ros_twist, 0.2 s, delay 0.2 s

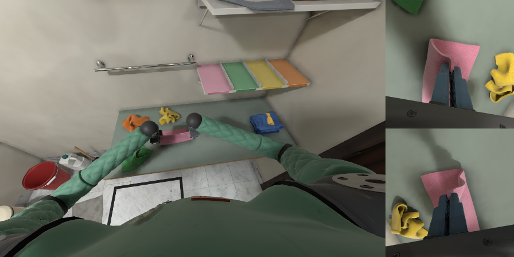R 606 -78 892, 34 1 -94, -94 0 -34, 3. L 610 150 868, 34 -1 -94, 94 0 34, 4. Base. Head -9 54. Camera 133 -10 1603, 57 -9 -82, -15 -99 0

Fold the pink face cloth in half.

right_twist: {linear: {x: -0.094, y: 0.001, z: -0.086}, angular: {x: 0.00, y: 0.00, z: 0.00}}
right_gripper: {position: 0.001}
left_twist: {linear: {x: -0.083, y: 0.000, z: -0.074}, angular: {x: 0.00, y: 0.00, z: 0.00}}
left_gripper: {position: 0.003}
cmd_vel: {linear: {x: 0.000, y: 0.000}, angular: {z: 0.00}}
head: {pan: 0.00, tilt: 0.00}
